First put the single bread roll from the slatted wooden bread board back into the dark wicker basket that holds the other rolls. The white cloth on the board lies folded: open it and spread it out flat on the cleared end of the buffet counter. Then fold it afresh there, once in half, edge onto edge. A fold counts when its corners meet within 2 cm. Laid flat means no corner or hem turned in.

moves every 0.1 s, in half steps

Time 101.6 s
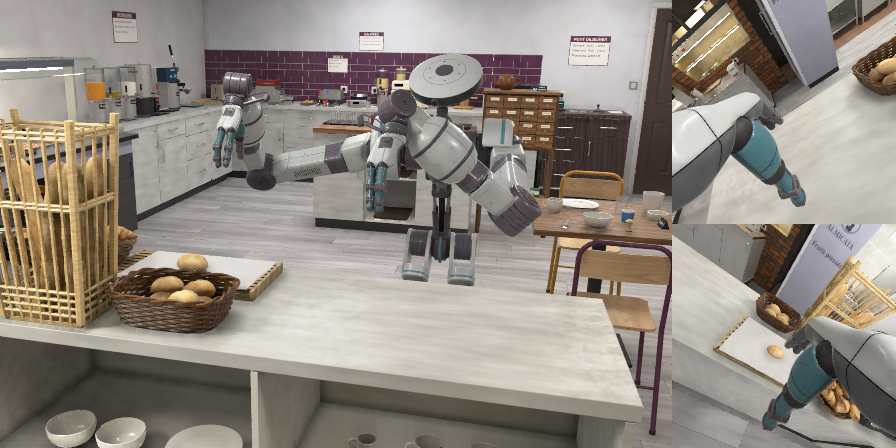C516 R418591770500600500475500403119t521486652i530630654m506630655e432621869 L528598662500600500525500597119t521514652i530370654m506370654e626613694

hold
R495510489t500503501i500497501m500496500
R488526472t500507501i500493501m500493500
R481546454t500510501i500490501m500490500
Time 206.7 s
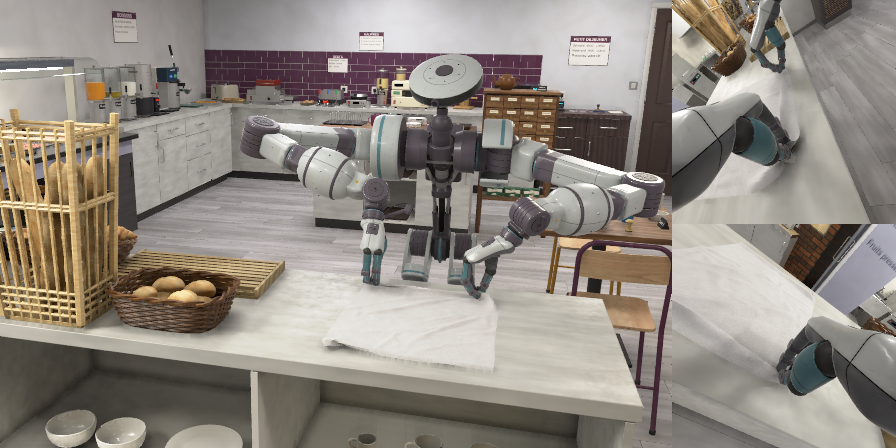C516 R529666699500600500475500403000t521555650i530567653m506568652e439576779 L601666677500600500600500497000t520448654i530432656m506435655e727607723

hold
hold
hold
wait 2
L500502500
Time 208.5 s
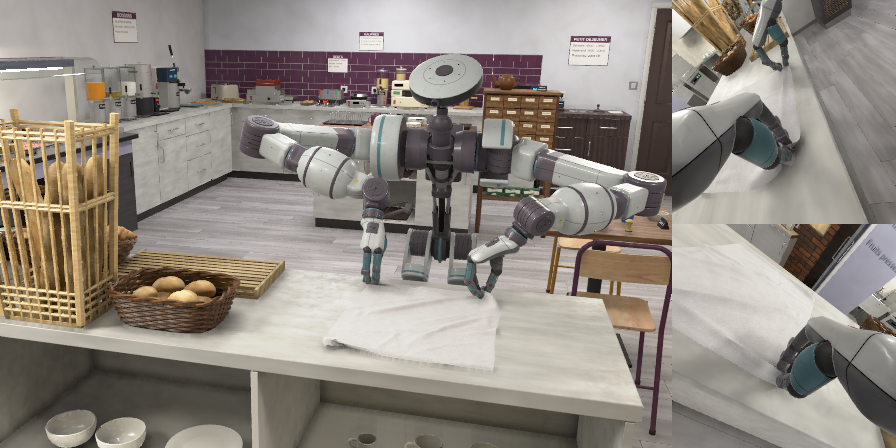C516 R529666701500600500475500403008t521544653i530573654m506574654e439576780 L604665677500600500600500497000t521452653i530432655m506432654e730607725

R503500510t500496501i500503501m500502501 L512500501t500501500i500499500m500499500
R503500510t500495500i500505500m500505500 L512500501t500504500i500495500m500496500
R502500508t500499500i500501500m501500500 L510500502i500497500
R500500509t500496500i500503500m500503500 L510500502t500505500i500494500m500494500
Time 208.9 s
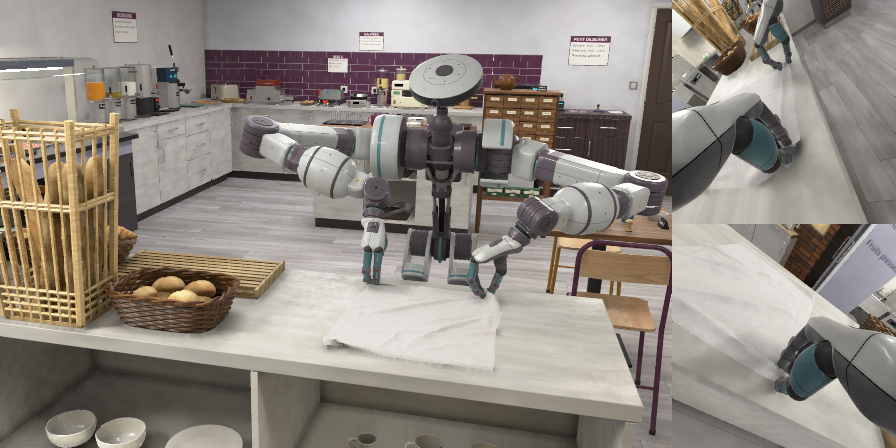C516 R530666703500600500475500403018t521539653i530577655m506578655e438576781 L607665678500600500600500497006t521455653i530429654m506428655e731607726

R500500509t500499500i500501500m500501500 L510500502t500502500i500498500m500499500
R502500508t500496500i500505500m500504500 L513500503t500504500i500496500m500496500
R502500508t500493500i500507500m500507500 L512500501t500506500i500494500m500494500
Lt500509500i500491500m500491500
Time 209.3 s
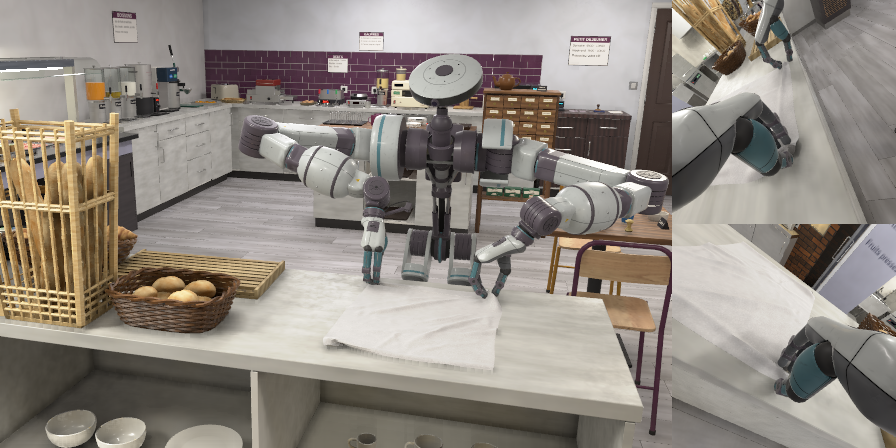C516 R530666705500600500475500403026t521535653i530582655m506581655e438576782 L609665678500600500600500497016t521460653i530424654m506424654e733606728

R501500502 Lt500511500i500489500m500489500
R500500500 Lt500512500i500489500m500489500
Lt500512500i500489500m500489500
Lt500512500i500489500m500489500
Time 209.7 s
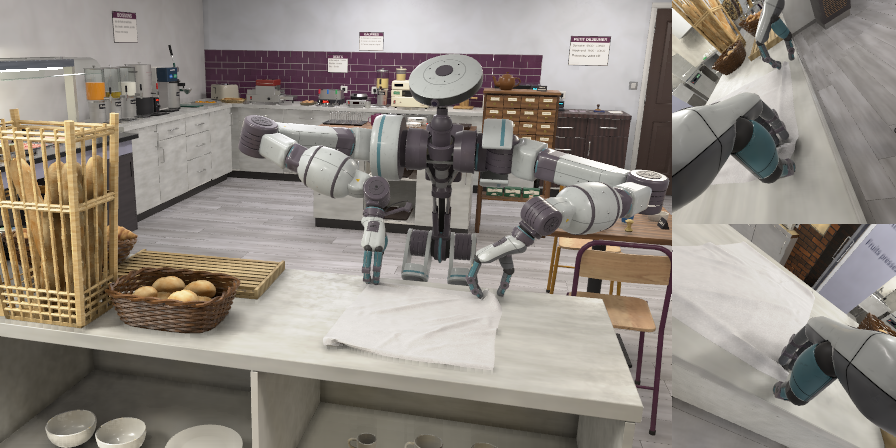C516 R530666706500600500475500403034t521531653i530585655m506585655e438576782 L609665678500600500600500497043t521473653i530411654m506410654e733606728

L501500502t500509500i500491500m500491500
Lm500495500
hold
R500494500 L500496500
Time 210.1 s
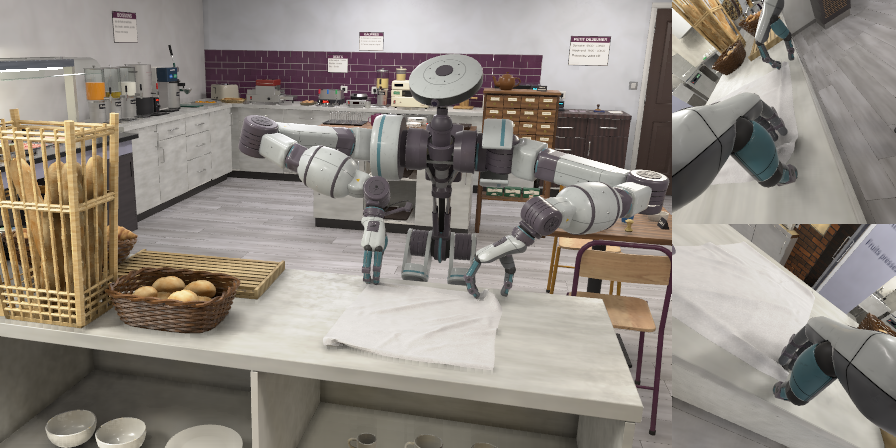C516 R530665706500600500475500403034t521531653i530585655m506585655e438576782 L609665678500600500600500497059t521482653i530402654m506402655e733606728

R500476500 L500476500
R498452501 L501452497
R490432503 L507430492
R485426505e490468537 L513424486e502472499
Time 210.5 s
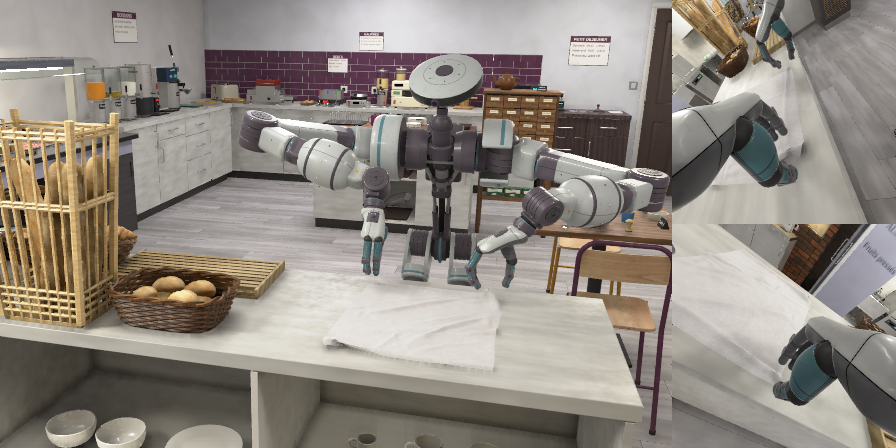C516 R529656706500600500475500403034t521531653i530585655m506585655e437570785 L610657677500600500600500497060t521482653i530402654m506402655e733604728

R482438505 L514438484e502474499
R486458503 L511460486
R493480499 L505482493
R499494498 L503494496
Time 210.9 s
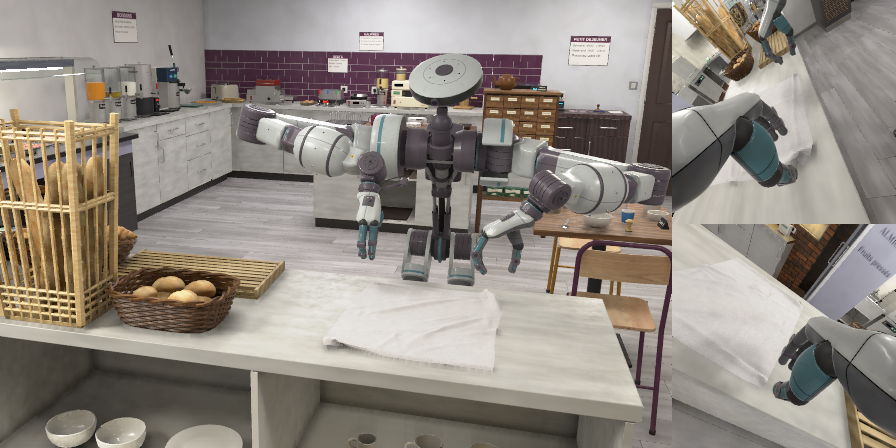C516 R526647707500600500475500403034t521531653i530585655m506585655e436567791 L612647675500600500600500497060t521482653i530402654m506402655e734600728

hold
hold
L498500501
hold
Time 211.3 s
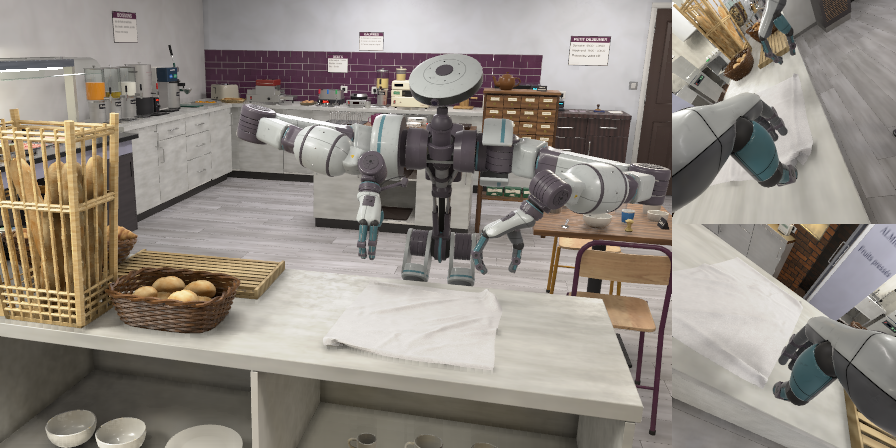C516 R526647707500600500475500403034t521531653i530585655m506585655e436567791 L612647675500600500600500497060t521482653i530402654m506402655e733600728

hold
hold
Lt501500500i500499500
L498500501t523495501i500485500m500493501
Lt553464491i502460493m500469502
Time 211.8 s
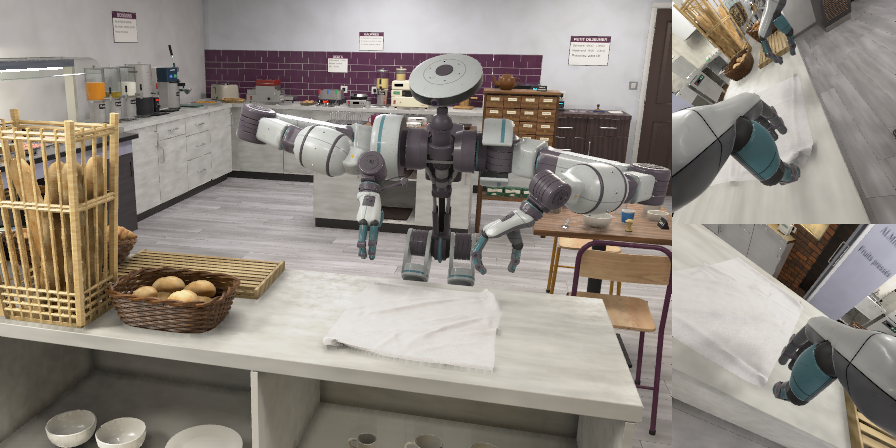C516 R526647707500600500475500403034t521531653i530585655m506585655e436566791 L612647675500600500600500497064t533480654i530393655m506398655e733600728

Lt566436472i506435475m500440494
Lt544416451i507440468m501422473
Lt503420445m501441471
Lt483447461i502485487
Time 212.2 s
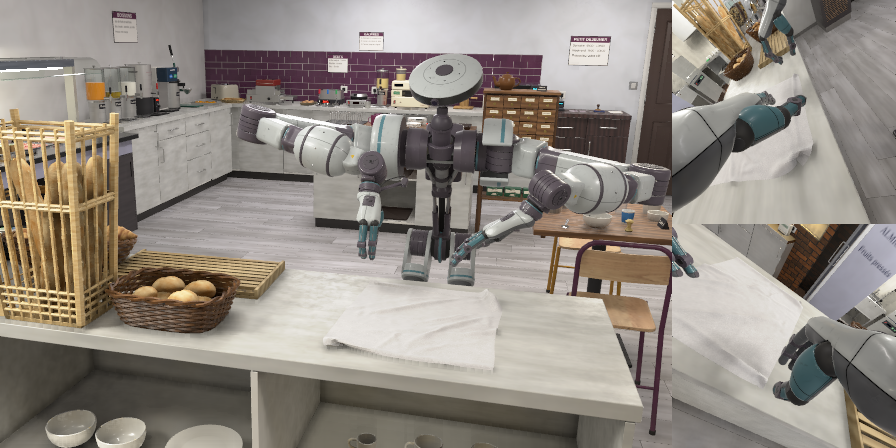C516 R526647707500600500475500403034t521531653i530585655m506585655e436566791 L612647675500600500600500497045t589387601i537327624m506316632e733600728

Lt484475482i501494494m500490490
Lt490492496
Rt501500500i500501500 Lt495497500
Rt522510500i500517501m500508502 Lt499500501
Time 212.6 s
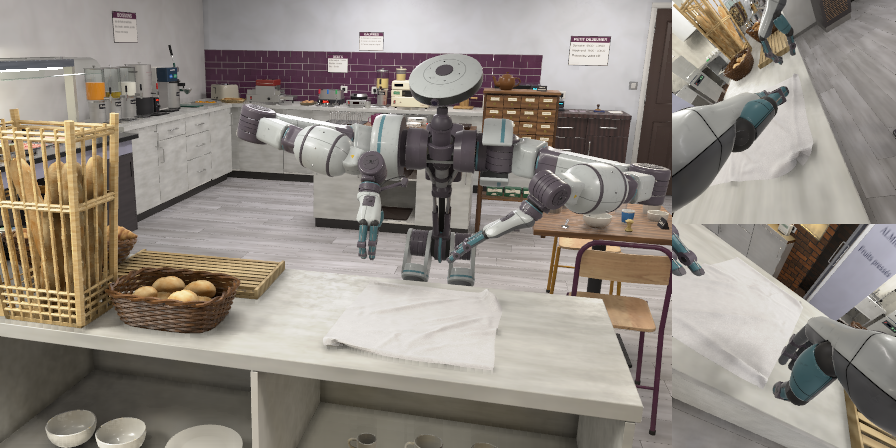C516 R526647707500600500475500403034t521531653i530585655m506585655e436567791 L612647675500600500600500497035t575373592i538323620m506311626e733600728

Rt551531490i502547496m499538505
Rt563555471i505570481m500575493 Lt499500500
Rt544571452i506565472m501588472 Lt499500500
Rt507569446i505544472m501560473 Lt498499500
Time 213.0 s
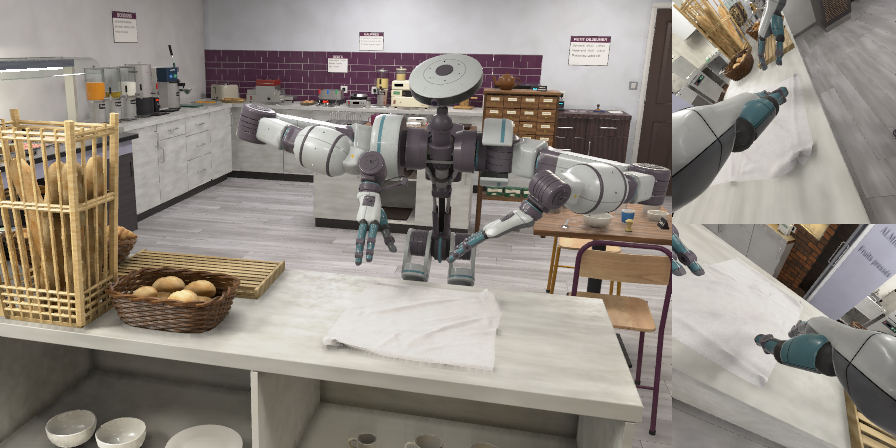C516 R526647706500600500475500403052t593593618i535660635m506670643e436566790 L612647675500600500600500497036t574373592i538323620m506310626e733600728

Rt486546464i503521482m501531477 Lt499499500
Rt485521484i501511489m500512489
Rt491507497i501506494
R498500496t494503500 L503502501
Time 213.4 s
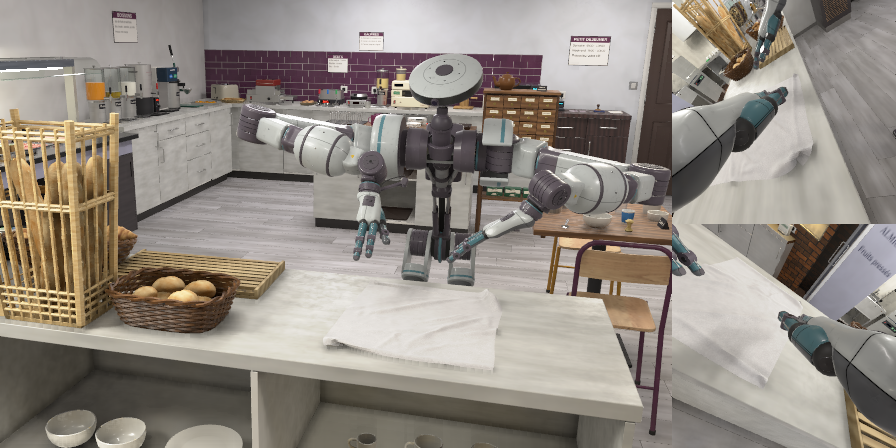C516 R526647706500600500475500403037t576626593i538677620m506690626e436567791 L612647675500600500600500497035t573372592i538323620m506310626e733600728

R487502480500496496500 L513504503500498500500
R476506456501490493500 L522506504
R462508434501484488500t499501499e487520522 L532508506500496500500
R452508419500480487500e488526520 L539510510500496500500
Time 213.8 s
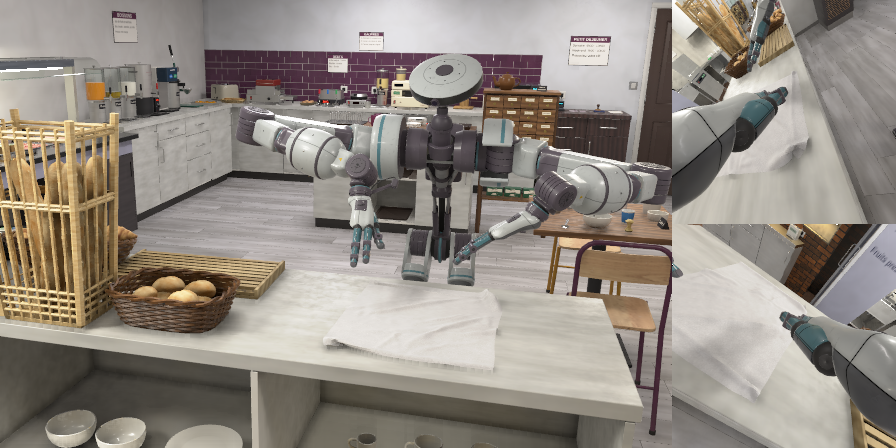C516 R521648696506600502484503401036t573627593i538677619m506690626e434568793 L617648676500600500600500499035t573372592i538323620m506310626e737600732

R446510411499480485500 L543512509499496498500
R446508408499480485500t501500499 L545512509500496500500
R446510407498478483500 L547512509500496500500
R446510407498478483500t500500499e503522483 L547512509500496500500
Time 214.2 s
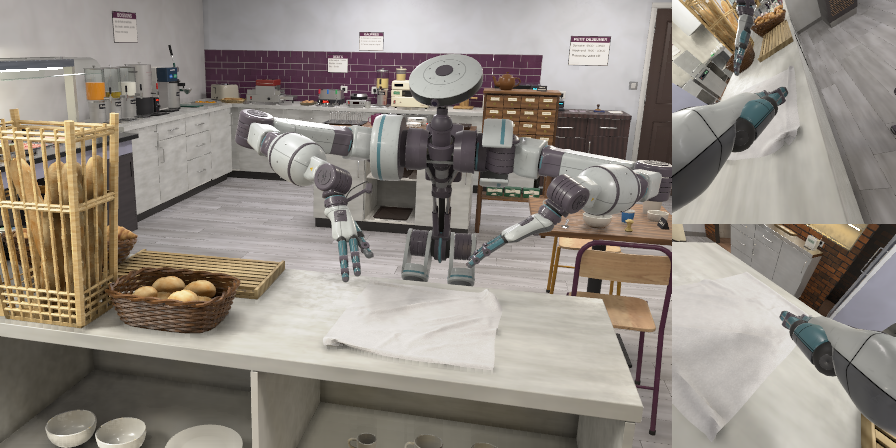C516 R510650677516599504501504400036t574628592i538677619m506690626e434571793 L627651678500600499600500502035t573372592i538323620m506310626e743600740

R446510407496480484500t499501500e508528471 L545512509500494500500
R446512407497480486500e512530462 L545512509
R446512407499478485500e517536453 L546514510502496499500
R445510405499478485500e525532443 L546510510500494500500
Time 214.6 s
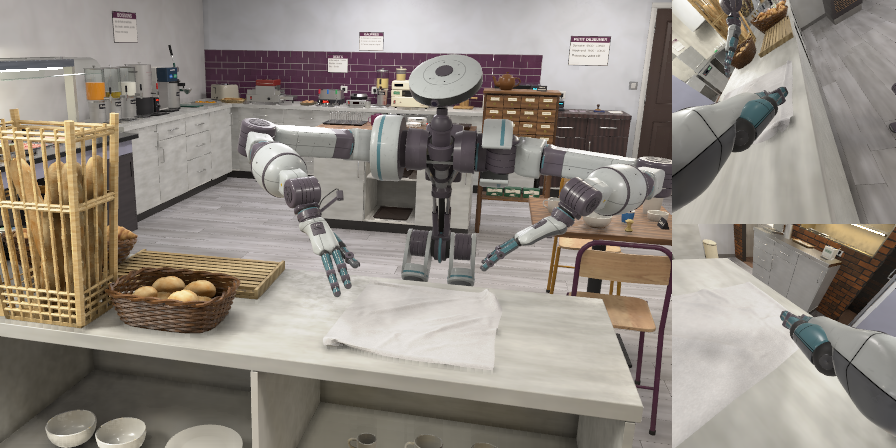C516 R499652658526596508518504402035t573628592i538677619m506690626e437577784 L637654680500600500600500506035t573372592i538323620m506310626e749599748

R446512407499480485500e533524434 L546512510
R448510407497482486500e540530428 L545512509500496500500
R455518413498482487500 L538520508502496499500
R468528424500486491500 L526528507
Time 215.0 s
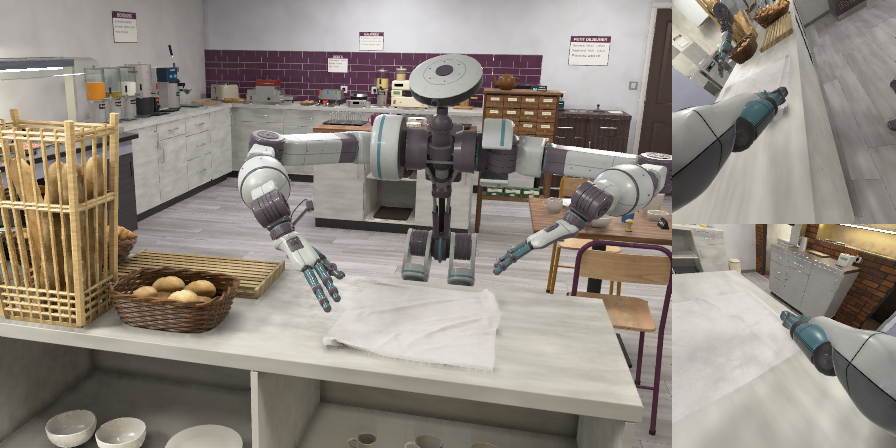C516 R489655639534593513533501405035t573628592i538677619m506690626e445586768 L645657682500600500600500509035t573372592i538323620m506310626e753597756

R484538438499492494500 L507536501500498500500
R497544454 L496542500
R504542469498500501500 L489542501
R507532478 L487532500
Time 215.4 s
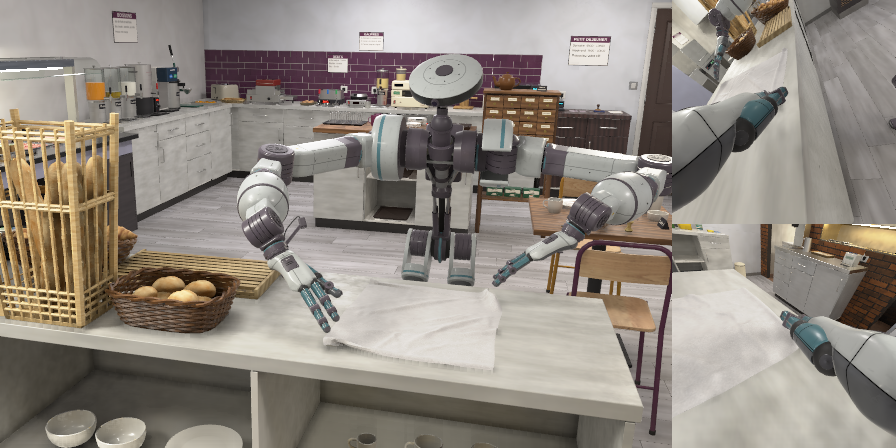C516 R489663630536592514535500406035t573628592i538677619m506690626e453594757 L645664682500600500600500510035t573372592i538323620m506310626e753599756

R505518488 L491518500
hold
hold
R499500503 L501498502
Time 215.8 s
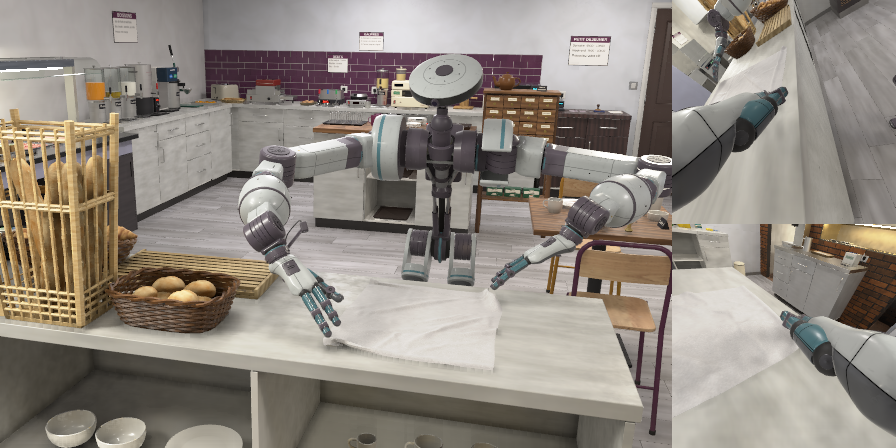C516 R489665629535593513535500406035t573628592i538677619m506690626e455596756 L644667682500600500600500510035t573372592i538323620m506310626e753599755

hold
hold
hold
L502500499
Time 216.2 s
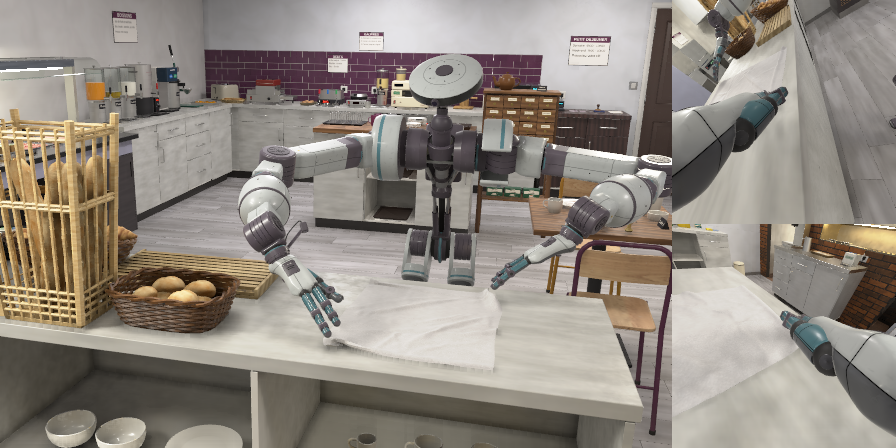C516 R489665629535593513535500406035t573628592i538677619m506690626e455596756 L644667682500600500600500510035t573372592i538323620m506310626e753599755

hold
L500500500
hold
hold
R502510504 L500510500
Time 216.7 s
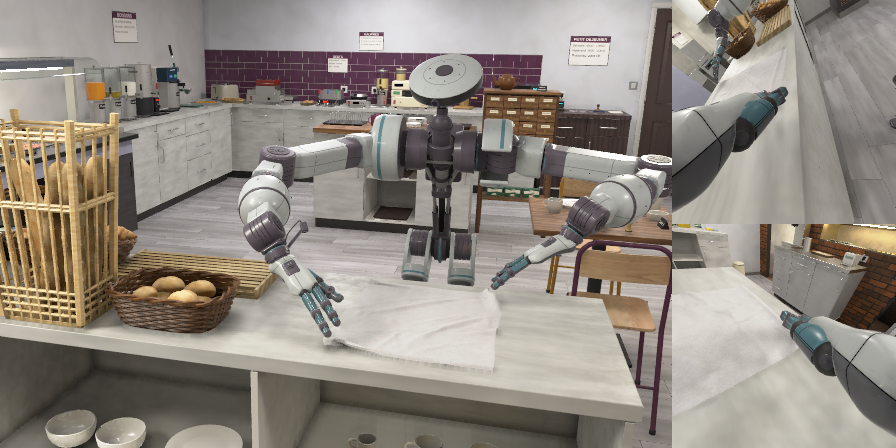C516 R489665629535593513535500406035t573628592i538677619m506690626e455596756 L644667682500600499600500510035t573372592i538323620m506310626e753599755

R500522509 L498524501
R498532514 L499532503
R498534514500498500500 L499532503
R498526510 L499524503
